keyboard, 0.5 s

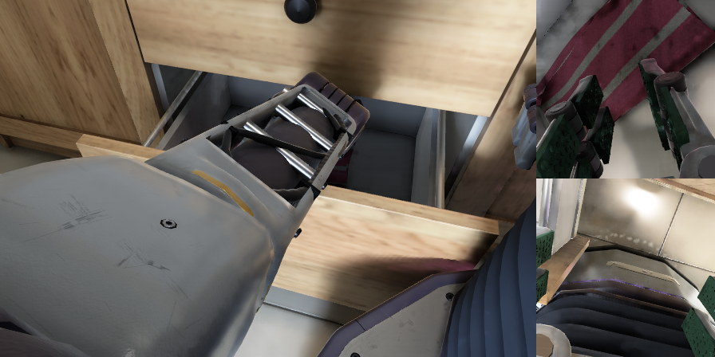R 292 270 247, 0 100 0, 96 0 -29, 112. L 39 449 434, -3 82 57, 78 38 -50, 35. Camera 616, -2 75 66, 100 2 0

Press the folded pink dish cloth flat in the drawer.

L> d27 f4 w1 k1 q12 l15
